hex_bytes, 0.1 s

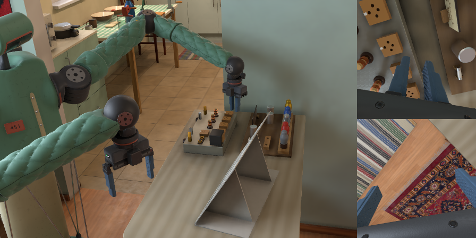R -175 643 944, 0 100 0, 79 0 62, 110. L 199 844 1792, -1 100 0, 68 1 -73, 21. Base. Camera 972, -3 44 90, 100 8 0

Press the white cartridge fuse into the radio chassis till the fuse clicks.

80080080080080080000073F92883D800803686CF3800800800
